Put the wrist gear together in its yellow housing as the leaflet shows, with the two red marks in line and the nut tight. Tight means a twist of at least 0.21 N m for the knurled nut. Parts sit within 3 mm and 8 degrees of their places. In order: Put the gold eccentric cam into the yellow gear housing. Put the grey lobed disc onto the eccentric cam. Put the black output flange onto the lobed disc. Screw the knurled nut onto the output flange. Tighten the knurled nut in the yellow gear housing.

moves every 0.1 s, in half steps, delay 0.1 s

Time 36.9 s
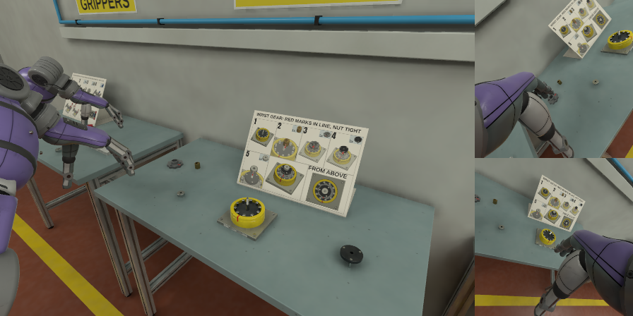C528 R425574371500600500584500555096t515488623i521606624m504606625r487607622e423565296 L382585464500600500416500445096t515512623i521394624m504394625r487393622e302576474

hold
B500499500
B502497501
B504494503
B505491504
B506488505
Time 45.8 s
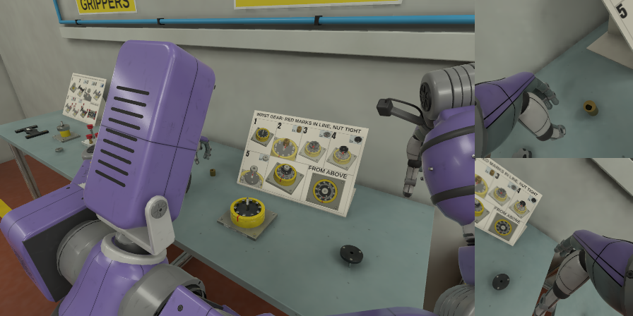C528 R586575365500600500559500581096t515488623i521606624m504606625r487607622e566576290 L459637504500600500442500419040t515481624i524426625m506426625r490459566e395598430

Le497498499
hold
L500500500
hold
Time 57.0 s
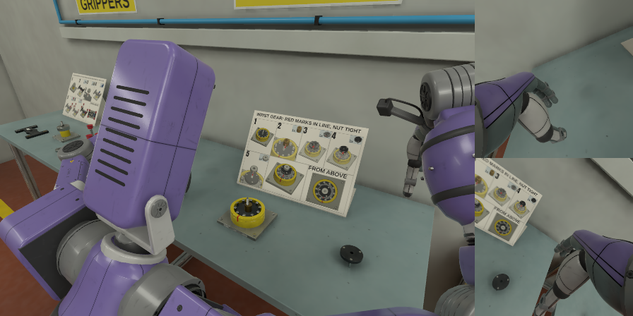C528 R586575365500600500559500581096t515488623i521606624m504606625r487607622e566575290 L444627496500600500485500401049t515485624i523421625m507421625r490460566e382593426

L431510582503466501500
L435518577503468501500
L452530560503476501500
L470542539503484501500
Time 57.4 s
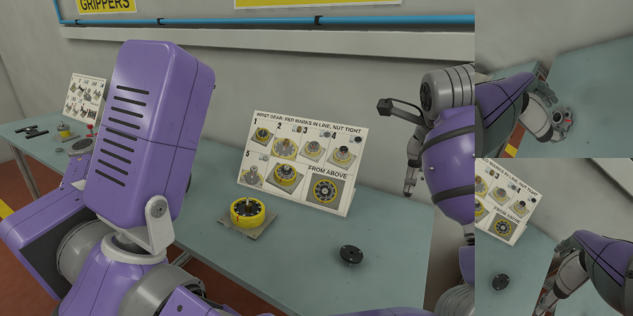C528 R586575365500600500559500581096t515488623i521606624m504606625r487607622e566575290 L428631515500600499512499401049t515485624i523421625m507421625r490460566e390594429

L485540518
L496530505
L500516500
hold
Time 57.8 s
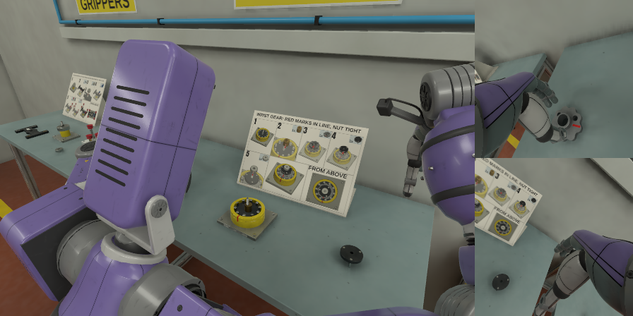C528 R586575366500600500559500581096t515488623i521606624m504606625r487607622e566575290 L425638518500600500516500401049t515485624i523421625m507421625r490460566e391596429

hold
L498514501t500497500i501503500m500503500
L495528503t500494500i501505500m500505500
L495534503m500505500
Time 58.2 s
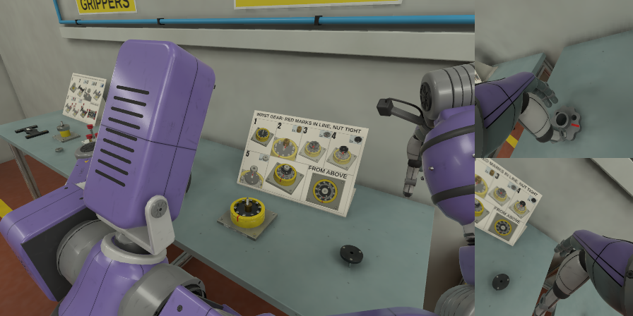C528 R586575365500600500559500581096t515488623i521606624m504606625r487607622e566575290 L425639518500600500516500401048t515485624i523422625m507422625r490460566e391597429

L497528502t500493500i500507500m500507500
L500520500t500490500i500511500m500510500
L500512500t500499500i500501500m500501500
L500506500t501493499i499503499m500503499r500500499
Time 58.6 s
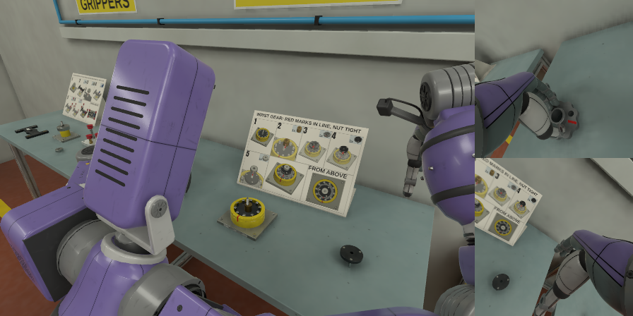C528 R586575365500600500559500581096t515488623i521606624m504606625r487607622e566575290 L424645519500600500516500401032t515477624i524430626m506430625r490460566e390599429

Lt501486496i499504498m500505497r500500497
Lt502480494i499509497m499509496
Li499508498r500500497
L500500500t501482495i499510498m499509497r500500497
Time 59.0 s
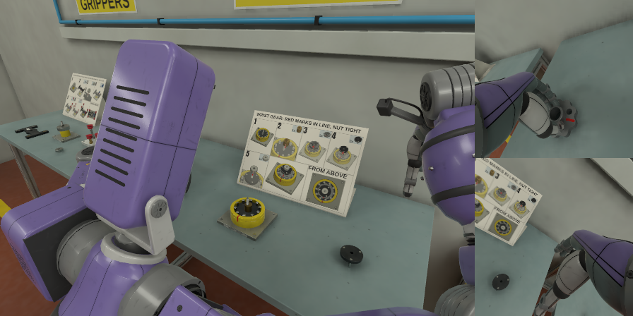C528 R586575365500600500559500581096t515488623i521606624m504606625r487607622e566575290 L424646519500600500516500401025t515473624i524432625m506433624r490460563e390599429

Lt501483495m500509498
L500496500r500499497
L500480500r500499497
L503458498e499476498
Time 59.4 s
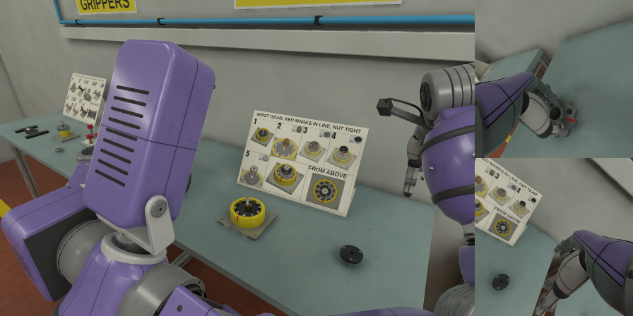C528 R586575366500600500559500581096t515488623i521606624m504606625r487607622e566575290 L424646519500600500516500401024t515472624i524433625m506433625r490460560e390599429

L510436489500506500500r500499497
L520424476500512500500
L542438451500524500500
L562458429500536500500
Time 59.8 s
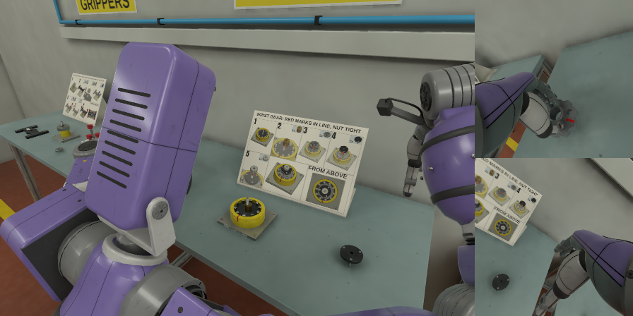C528 R586575366500600500559500581096t515488623i521606624m504606625r487607622e566576290 L426635517500600500512500401024t515472624i524433625m506433625r490458557e389594428

L569476418498540501500
L573484416498542501500
L573488416499542498500e478496490
L574488415499544498500e486496492
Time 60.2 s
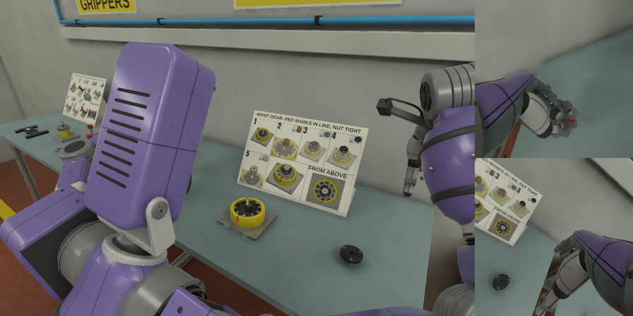C528 R586575366500600500559500581096t515488623i521606624m504606625r487607622e566576290 L440628500499600501484501401024t515472624i524433625m506433625r490458556e382594426

L574486415497544499500e495494499
L574488415497544499500e503496501
L575486416499544498500e507496503
L575486416499542498500e513496506
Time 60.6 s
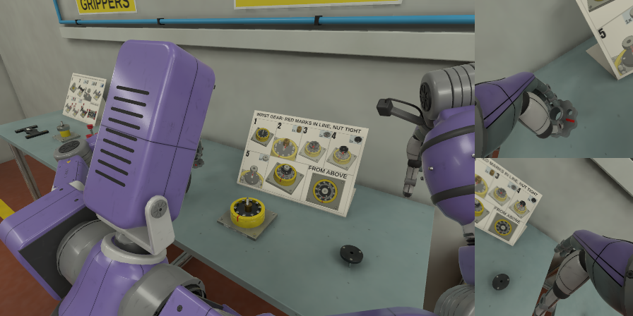C528 R586575366500600500559500581096t515488623i521606624m504606625r487607622e566575290 L456626482500600500454500411024t515472624i524433625m506433625r490458556e380593424

L576486414497544499500e520496509
L573486416498542501500e527494509
L574486417500542500500e530490510
L574486415499544498500e536490513
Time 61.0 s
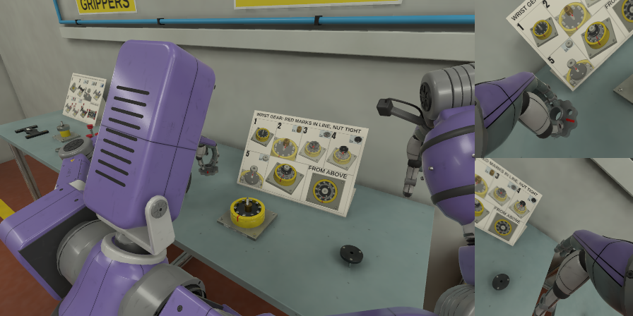C528 R586575366500600500559500581096t515488623i521606624m504606625r487607622e566575290 L471623464499600500429500430024t515472624i524433625m506433625r490458556e384592426

L573488416497544499500e541492513
L571488417498542501500t502483495i498510497r500499500e549494515
L573486416500542500500e553494514
L575486416499542498500e558488511
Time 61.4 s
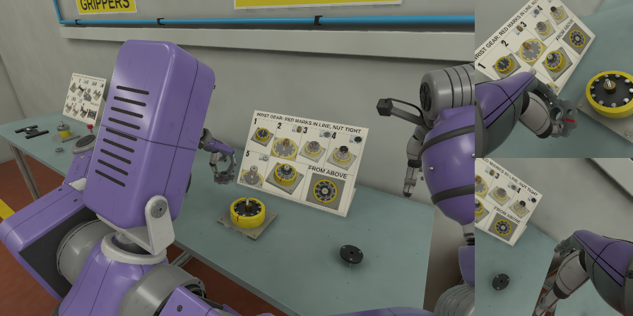C528 R586575366500600500559500581096t515488623i521606624m504606625r487607622e566575290 L487621446499600500410499456024t515472624i524433625m506433625r490458556e393590429

L572494418499542498500
L565504423500538500500
L547524446499528498500
L528542469499516498500
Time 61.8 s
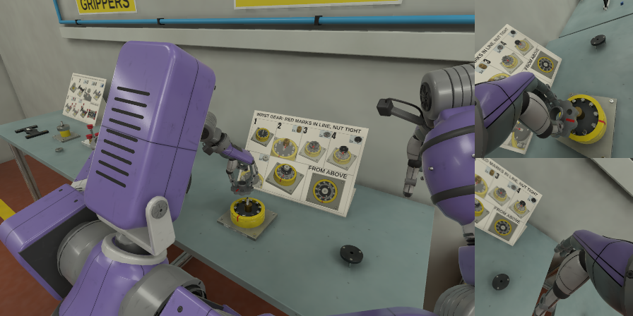C528 R586575365500600500559500581096t515488623i521606624m504606625r487607622e566575290 L502620429499600501401500485024t515472624i524433625m506433625r490457556e406589431

L510544489
L502532496
L498514501500500500500
L498504501
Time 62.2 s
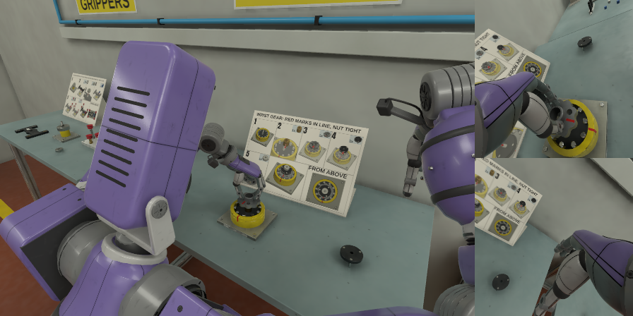C528 R586575366500600500559500581096t515488623i521606624m504606625r487607622e566575290 L506628424500600500400500492024t515472624i524433625m506433625r490457556e409593432

L500498500
hold
hold
hold
L497500499
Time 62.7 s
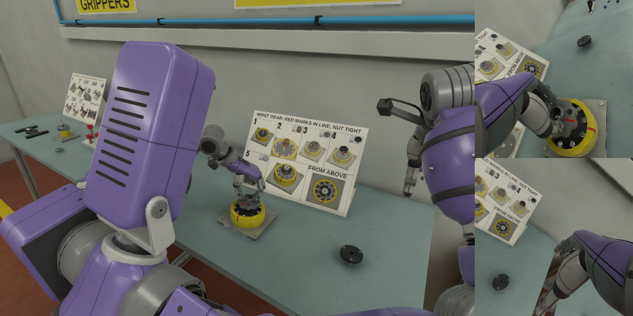C528 R586575366500600500559500581096t515488623i521606624m504606625r487607622e566575290 L506629424500600500400500492024t515472624i524433625m506433625r490457556e409593432

L496502498500496500500
L497504499
L499504498
L500504500
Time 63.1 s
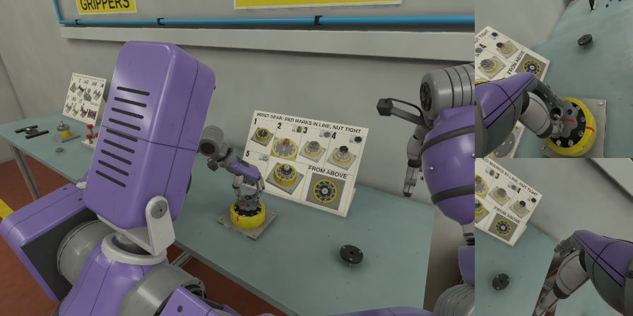C528 R586575365500600500559500581096t515488623i521606624m504606625r487607622e566575290 L505629424500600500400500490024t515472624i524433625m506433625r490457556e408593432

L501502502
L502500503
L499498503
L496498500
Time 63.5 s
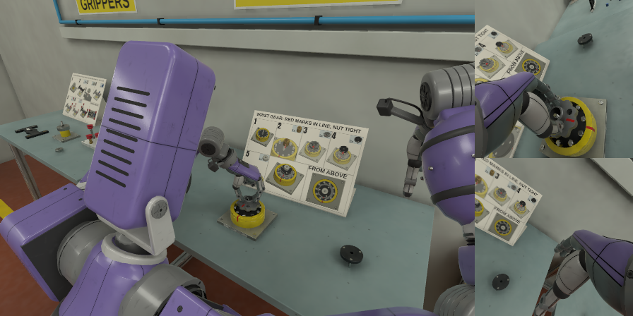C528 R586575366500600500559500581096t515488623i521606624m504606625r487607622e566575290 L505630425500600500400500490024t515472624i524433625m506434625r490457556e408594432

L496498498
L500500496
L501500495
L502500496
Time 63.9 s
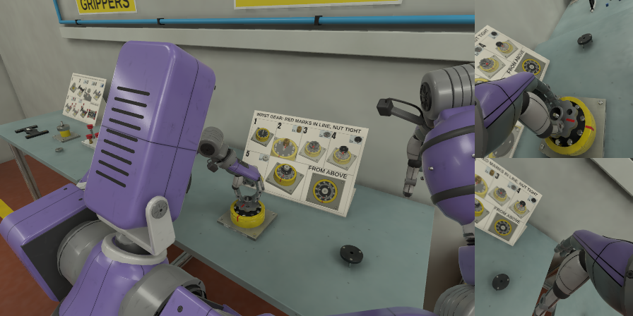C528 R586575366500600500559500581096t515488623i521606624m504606625r487607622e566575290 L505630424500600500400500490024t515472624i524433625m506434625r490457556e408594432

L504498500
L502500503
L499500503
L497500502
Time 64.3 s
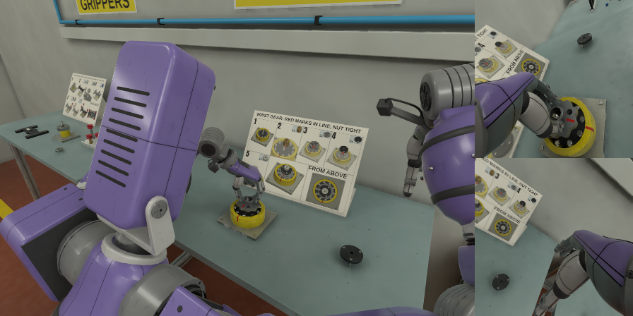C528 R586575366500600500559500581096t515488623i521606624m504606625r487607622e566575290 L505630424500600500400500490024t515472624i524433625m506434625r490457556e408594432

L497502499
L499506498e497496499
L502510499
L500508500
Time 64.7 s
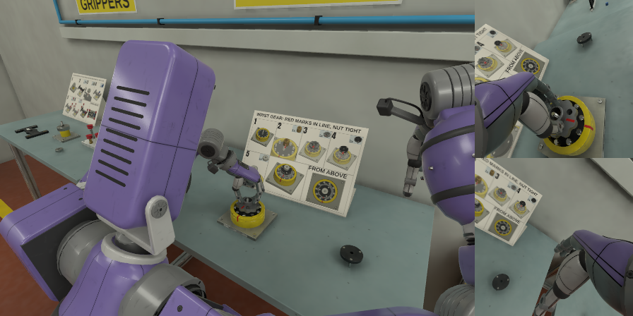C528 R586574366500600500559500581096t515488623i521606624m504606625r487607622e566575290 L505632424500600500400500490024t515472624i524433625m506434625r490457556e408594432

L500510500
L500506500
L500504500500504500500
L500502500500502500500
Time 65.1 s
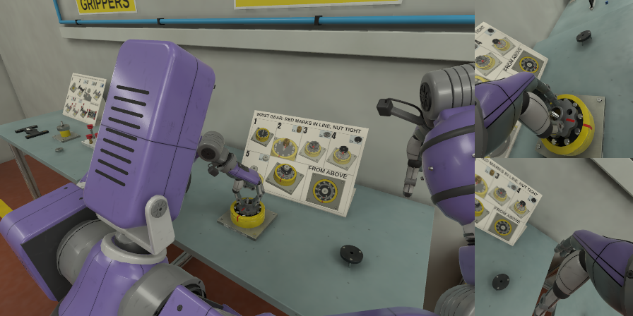C528 R586575366500600500559500581096t515488623i521606624m504606625r487607622e566575290 L505634424500600500400500491024t515472624i524433625m506434625r490457556e408595432

L500502500500492500500
L499502498
L499504498500500500500
L500508500500504500500t500483496i498511497
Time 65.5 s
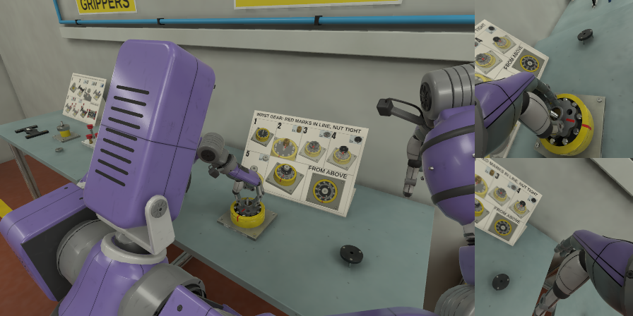C528 R586575365500600500559500581096t515488623i521606624m504606625r487607622e566575290 L505634424500600500401500488024t515472624i524433625m506434625r490457556e407595432

L501508502
L500506500
hold
Lt502482494
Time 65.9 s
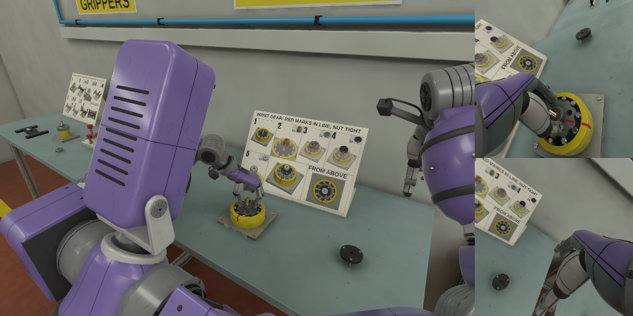C528 R586575365500600500559500581096t515488623i521606624m504606625r487607622e566575290 L505636424500600500401500490024t514473624i523434625m506434625r490457556e407596432

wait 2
L500502500t501491498i499505499m500504499
L500500500t500500501i500501500m500501500
Lt500501500i500499500m500499500
Lt500501500i500498500m500498500
Lt500502500i500498500m500498500
Lt500502500i500497500m500497500
Lt500505500i500495500m500495500r500501504
Lt501506500i500496500r500502506
Lr500503507
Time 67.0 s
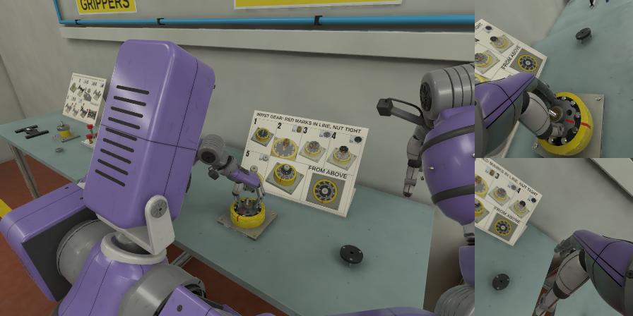C528 R586575365500600500559500581096t515488623i521606624m504606625r487607622e566575290 L505636424500600500401500490035t514478624i524428625m506428625r490458558e407596432

L500492500t501504500i500497500m500496500r500501505
L500474500t500507500i500492500m500491500r500500504
L503452498t500512500i500487500m500487500
L509432495t500515500i500484500m500485500r500500502e513466499
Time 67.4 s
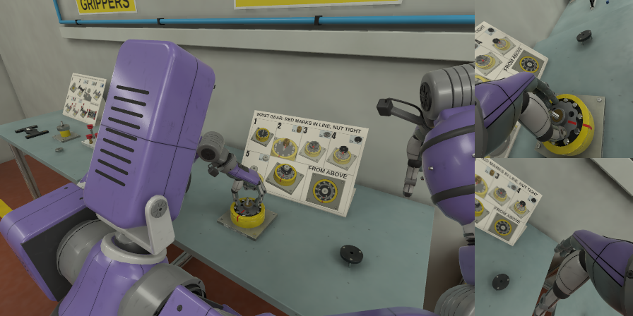C528 R586575366500600500559500581096t515488623i521606624m504606625r487607622e566575290 L505632424500600500401500490048t515485624i524422625m506421625r490459565e408595432

L526434484e534460498
L555450467e561466496
L577476450500502500500e583476494
L586498445e588486491
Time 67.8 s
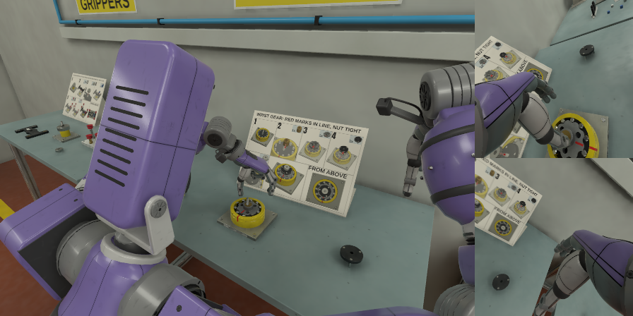C528 R586574365500600500559500581096t515488623i521606624m504606625r487607622e566575290 L513620419500600500401500490074t515498624i524408625m506409625r490460566e415588432

L584510446500502500500e588496486
L586512445e591496480
L586512445e589496473
L588510444501502497500e589498469
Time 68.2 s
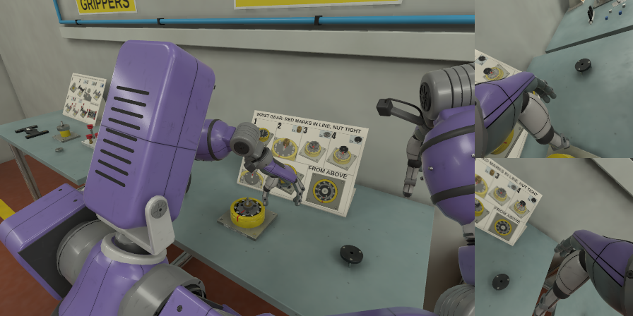C528 R586575366500600500559500581096t515488623i521606624m504606625r487607622e566575290 L534622406499600500400499491075t515498624i524408625m506409625r490459566e439586427

L585512448e585500462
L585512448502502499500e582500457
L586512445e585502448
L586512445499502498500e580504444
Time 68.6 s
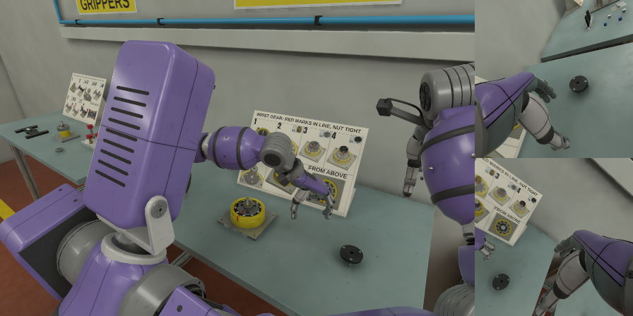C528 R586575366500600500559500581096t515488623i521606624m504606625r487607622e566575290 L550624396499600500400499493075t515498624i524408625m506409625r490459566e453586420

L586514445499502498500
L584518446
L571526454
L549536470501502497500
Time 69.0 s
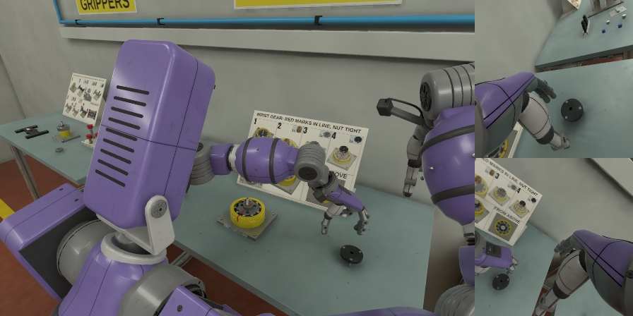C528 R586575365500600500559500581096t515488623i521606624m504606625r487607622e566575290 L568628384499600499400499494075t515498624i524408625m506409625r490459566e471587406

L528542485
L511536495
L502522499
hold
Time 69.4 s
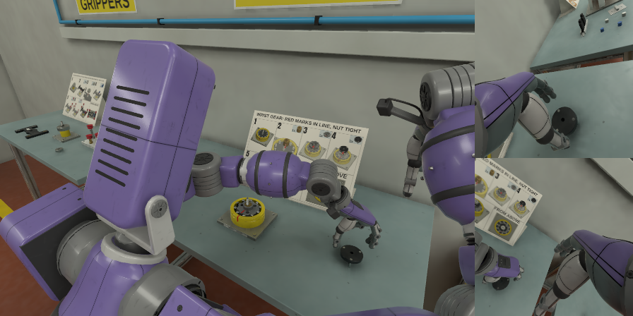C528 R586575366500600500559500581096t515488623i521606624m504606625r487607622e566575290 L573636381500600500400500494075t515498624i524408625m506409625r490459566e477592400

L499504503
hold
L500500500
L502506499t500495500i500506500m500505500
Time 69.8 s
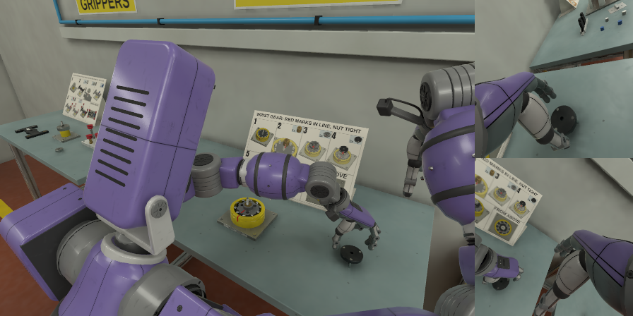C528 R586575366500600500559500581096t515488623i521606624m504606625r487607622e566575290 L573637381500600500400500494075t515498624i524408625m506409625r490459566e477593400

L504520502
L505530504t500495500e503510498
L502530503t500495500i500502500m500502500
L501524502t500499500i500502500
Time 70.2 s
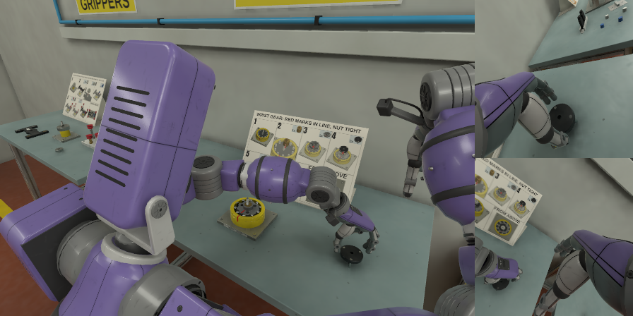C528 R586575365500600500559500581096t515488623i521606624m504606625r487607622e566575290 L574641381500600500400500494065t515493624i524414625m506413625r490459566e477595400

L500516500t500494500i500505500m501507500
L500510500i500505500
L500506500i500505500m500505500
Lt500501500i500505500m500505500
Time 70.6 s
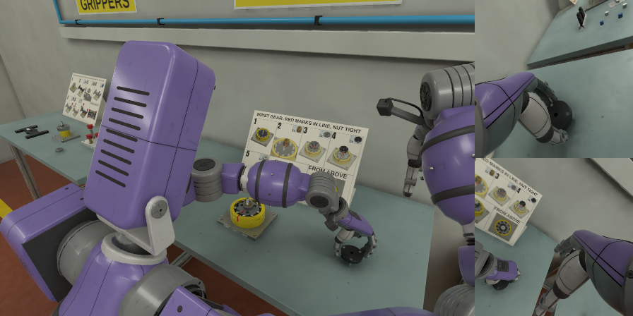C528 R586575365500600500559500581096t515488623i521606624m504606625r487607622e566575290 L574644381500600500400500494055t515489624i524419625m507419625r490459566e477596400

Lt500498500i500501500m500501500
Lt501489499i500504500m500505499r500500498
Lt501479497i499507499m500507498r500500497
Lt502477497i499510499m500509498
L500492500t501477496i499512498m500511497r500500497
L500474500i499513498m499512497r500500497
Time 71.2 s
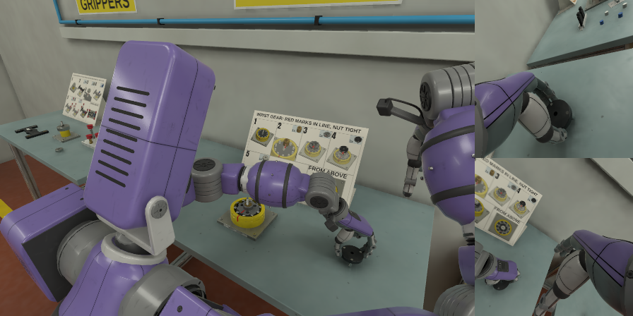C528 R586575365500600500559500581096t515488623i521606624m504606625r487607622e566575290 L574644381500600500400500494050t515486624i524421625m506422625r490459564e477597400

L498450504
L489432509500498500500r500500497
L468430520500496500500
L442444535500492500500m500511498r500499497e450458552
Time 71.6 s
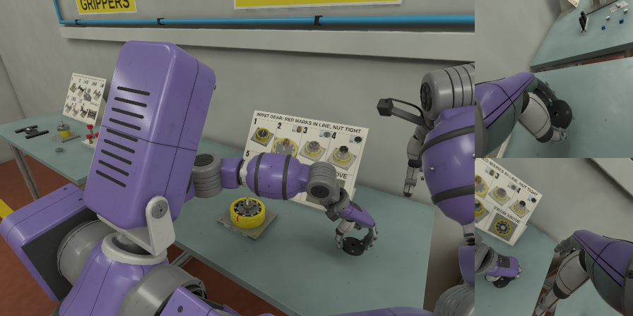C528 R586575365500600500559500581096t515488623i521606624m504606625r487607622e566575290 L573635382500600500400500494050t515486624i524421625m506422625r490459560e476592401

L424460549500490500500
L415474552500488500500
L413480553499488503500r500499498
L412482556499488503500
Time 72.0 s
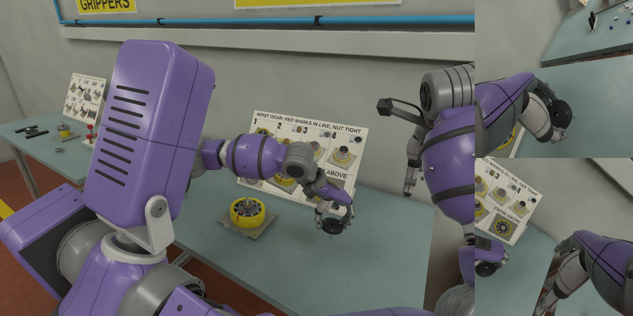C528 R586575366500600500559500581096t515488623i521606624m504606625r487607622e566575290 L558626391501600500401501487050t515486624i524421625m506422625r490458558e463586413

L413482553498490501500e414484548
L413482553498488501500
L411482554499488503500
L414484555499488503500
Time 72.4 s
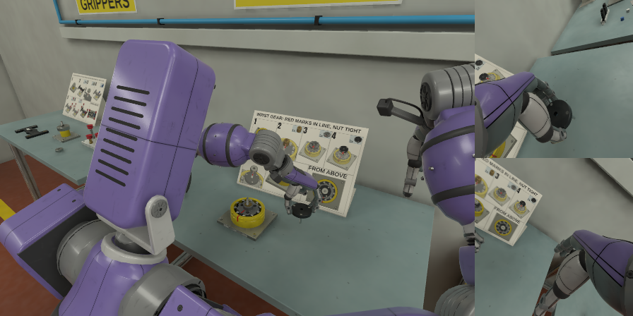C528 R586575366500600500559500581096t515488623i521606624m504606625r487607622e566575290 L540622403501600500402501478050t515486624i524421625m506422625r490458556e445583424

L414482555500488500500
L412482556500488500500e408492519
L410484555499488503500
L411490554499490503500
